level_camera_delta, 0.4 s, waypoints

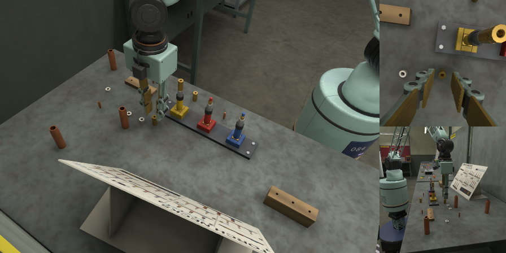R -76 626 593, 0 100 0, 85 0 -53, 37. Base. Camera 699, 5 76 65, 100 -6 0

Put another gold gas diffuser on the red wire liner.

R499534499500500500500 B500500500
